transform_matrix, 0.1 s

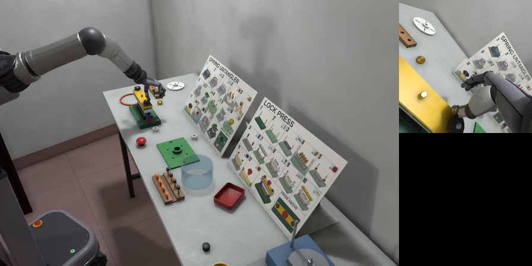R 586 -293 126, 2 -2 -100, 86 -50 3, 43, tips 11 13 105, 20 67 106, 5 70 105, -8 34 55. Base. Camera -415 -1300 887, 66 50 -57, 59 -81 -2
matrix: 0.504 0.864 0.017 0.586 0.864 -0.503 -0.024 -0.293 -0.012 0.027 -1.000 0.126; gripper: 0.043; thumb: 0.011 0.013 0.105; index: 0.020 0.067 0.106; middle: 0.005 0.070 0.105; ring: -0.008 0.034 0.055
base: 0.000 0.000 0.000

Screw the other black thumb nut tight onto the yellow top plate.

matrix: 0.504 0.864 0.016 0.569 0.864 -0.503 -0.025 -0.276 -0.013 0.027 -1.000 0.126; gripper: 0.035; thumb: 0.013 0.021 0.104; index: 0.020 0.063 0.105; middle: 0.005 0.066 0.104
